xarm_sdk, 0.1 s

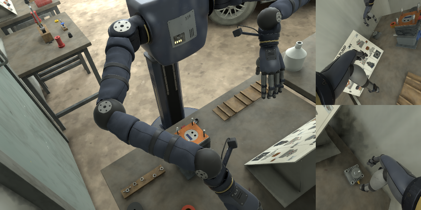R 703 -234 161, -1 0 -100, 94 35 -1, 71, tips 15 5 125, 23 91 126, 6 91 125, -10 40 66, -21 39 60. L 439 108 252, 0 0 -100, -82 57 0, 96, tips 15 14 122, 21 -109 123, 4 -109 124, -13 -109 121, -28 -107 100. Base. Camera 830 -457 894, -63 25 -74, 52 84 -16
right.set_servo_cartesian([703.5, -233.7, 161.0, -179.7, -0.1, 110.2])
right.set_gripper_position(633)
right.move_thumb(15.1, 4.7, 124.9)
right.move_index(23.5, 91.1, 125.8)
right.move_middle(6.3, 91.2, 125.3)
right.move_ring(-10.0, 40.1, 66.0)
right.move_little(-21.4, 39.3, 59.6)
left.set_servo_cartesian([439.4, 108.3, 252.3, -180.0, -0.2, -124.9])
left.set_gripper_position(850)
left.move_thumb(15.3, 14.4, 121.7)
left.move_index(21.3, -108.5, 123.1)
left.move_middle(3.7, -108.9, 123.9)
left.move_ring(-12.8, -109.4, 120.8)
left.move_little(-27.9, -106.8, 100.0)
base.move(0.0, 0.0, 0.0)

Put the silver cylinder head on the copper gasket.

right.set_servo_cartesian([715.2, -223.0, 141.0, -179.9, 0.1, 110.1])
right.set_gripper_position(671)
right.move_thumb(15.2, 1.7, 124.8)
right.move_index(23.3, 92.4, 125.8)
right.move_middle(6.8, 92.4, 125.3)
right.move_ring(-10.0, 40.2, 66.6)
right.move_little(-20.9, 39.1, 59.4)
left.set_servo_cartesian([439.3, 108.3, 252.2, -180.0, -0.2, -124.9])
left.move_thumb(15.4, 14.5, 121.7)
left.move_index(21.4, -108.5, 123.2)
left.move_ring(-12.8, -109.6, 120.7)
left.move_little(-28.1, -107.2, 99.4)
